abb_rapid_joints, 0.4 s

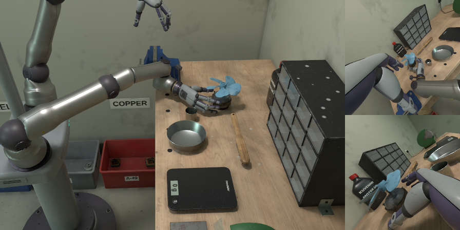R joints -29 85 28 76 -73 -1, 788 -23 44, 97 -4 -23, -2 -100 9, 106, tips 16 -12 136, 28 115 137, 5 116 138, -18 116 134. L joints -32 23 63 -22 68 8, 541 110 332, 0 0 -100, -93 38 0, 106, tips 17 12 136, 28 -115 137, 6 -116 138, -18 -116 134. Camera 445 -1149 896, 11 77 -63, 99 -15 0
T_ROB_R: MoveAbsJ [-28.6,85.4,27.8,75.8,-72.7,-1.0], vmax, fine, tool0;
T_ROB_R: g_MoveTo 105.6;
T_ROB_R: Set_thumb [16.5,-12.3,135.7];
T_ROB_R: Set_index [28.4,114.8,137.3];
T_ROB_R: Set_middle [5.5,115.8,137.8];
T_ROB_R: Set_ring [-17.6,115.9,133.8];
T_ROB_L: MoveAbsJ [-32.2,23.2,62.6,-22.1,67.5,7.6], vmax, fine, tool0;
T_ROB_L: g_MoveTo 105.6;
T_ROB_L: Set_thumb [16.5,12.1,135.7];
T_ROB_L: Set_index [28.4,-114.9,137.3];
T_ROB_L: Set_middle [5.5,-115.6,137.8];
T_ROB_L: Set_ring [-17.6,-116.0,133.8];

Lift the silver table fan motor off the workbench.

T_ROB_R: MoveAbsJ [-27.6,85.7,26.9,75.2,-70.1,-1.5], vmax, fine, tool0;
T_ROB_R: Set_thumb [16.4,-12.1,135.7];
T_ROB_R: Set_index [28.4,114.7,137.3];
T_ROB_R: Set_middle [5.5,115.7,137.9];
T_ROB_R: Set_ring [-17.6,115.8,133.9];
